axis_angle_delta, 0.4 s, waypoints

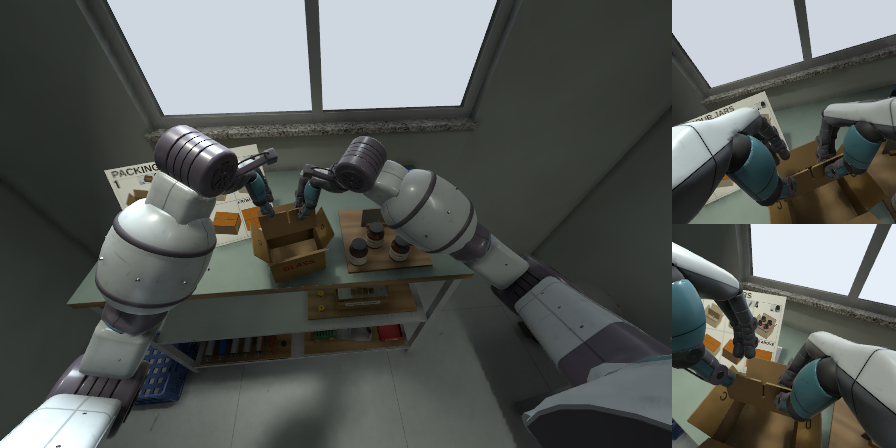R 658 -49 1047, -2 42 -91, 100 7 1, 0, tips 21 45 153, 29 63 155, 5 64 154. L 648 33 1097, 5 -25 -97, -100 -10 -3, 30, tips 22 -33 153, 30 -83 154, 6 -83 154. Base. Head -14 46. Camera 162 -21 1497, 67 -17 -72, -25 -97 0

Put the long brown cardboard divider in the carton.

right position: 0.0 0.1 -5.1; rotation: 0.61 -0.58 -0.54 0.5; thumb: 0.1 1.1 -0.4; index: 0.0 -0.7 -0.3; middle: 0.0 -0.3 -0.1
left position: 0.0 0.2 -5.2; rotation: 0.05 -0.88 0.47 1.0; gripper: 3.1; thumb: 0.0 0.0 0.0; middle: 0.0 0.0 0.0
base: 0.0 0.0 0.0
head: 0.0 -0.1
